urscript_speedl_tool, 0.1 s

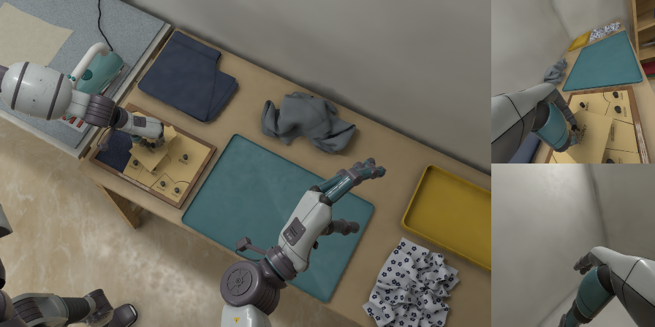R 211 914 281, 88 30 36, 9 -85 51, 119, tips 21 -14 152, 30 130 154, 6 130 154. L -287 1598 678, 3 100 0, -99 3 -12, 3, tips 21 -40 153, 24 -72 155, 9 -55 79. Camera 2489, 1 93 36, 100 -1 0

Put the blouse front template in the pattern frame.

speedl(in_tool([0.001, 0.000, 0.000, 0.00, 0.00, 0.00]), a=5) # right
rq_move(0) # right
set_thumb([0.000, 0.000, 0.000]) # right
set_index([0.000, 0.000, 0.000]) # right
set_middle([0.000, 0.000, 0.000]) # right
speedl(in_tool([-0.087, 0.209, 0.005, 0.09, 0.06, -0.80]), a=5) # left
rq_move(255) # left
set_thumb([0.000, 0.000, 0.000]) # left
set_index([0.000, 0.000, 0.000]) # left
set_middle([0.000, 0.000, 0.000]) # left
